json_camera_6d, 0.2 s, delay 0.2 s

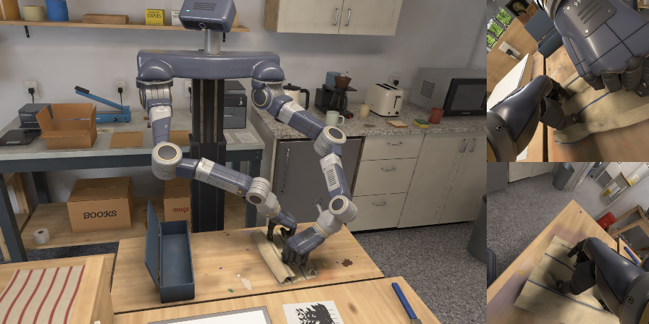R 130 267 1204, -10 90 43, 96 -3 29, 37, tips 15 12 124, 15 85 125, 6 44 74, -10 41 66, -21 39 60. L 161 321 1095, -13 90 42, 95 0 30, 21, tips 15 -22 124, 15 -72 126, 7 -43 74, -10 -40 66, -21 -39 59. Base. Camera 777, 5 -90 -44
{"right": {"position": [0.130, 0.267, 1.204], "rotation": [-0.272, -0.436, 0.858, 0.957, -0.028, 0.289], "gripper": 0.037, "thumb": [0.015, 0.012, 0.124], "index": [0.015, 0.085, 0.125], "middle": [0.006, 0.044, 0.074], "ring": [-0.010, 0.041, 0.066], "little": [-0.021, 0.039, 0.060]}, "left": {"position": [0.161, 0.321, 1.095], "rotation": [-0.269, -0.438, 0.858, 0.954, 0.000, 0.299], "gripper": 0.021, "thumb": [0.015, -0.022, 0.124], "index": [0.015, -0.072, 0.126], "middle": [0.007, -0.043, 0.074], "ring": [-0.010, -0.040, 0.066], "little": [-0.021, -0.039, 0.059]}, "base": [0.000, 0.000, 0.000]}

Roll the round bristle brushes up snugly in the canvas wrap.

{"right": {"position": [0.148, 0.249, 1.200], "rotation": [-0.272, -0.433, 0.859, 0.961, -0.071, 0.269], "gripper": 0.002, "thumb": [0.016, 0.027, 0.122], "index": [0.016, 0.067, 0.123], "middle": [0.006, 0.044, 0.071], "ring": [-0.010, 0.041, 0.063], "little": [-0.021, 0.039, 0.057]}, "left": {"position": [0.161, 0.323, 1.096], "rotation": [-0.269, -0.438, 0.858, 0.954, 0.001, 0.300], "gripper": 0.024, "thumb": [0.014, -0.019, 0.124], "index": [0.015, -0.072, 0.125], "middle": [0.007, -0.043, 0.074], "ring": [-0.010, -0.040, 0.066], "little": [-0.021, -0.039, 0.059]}, "base": [0.000, 0.000, 0.000]}
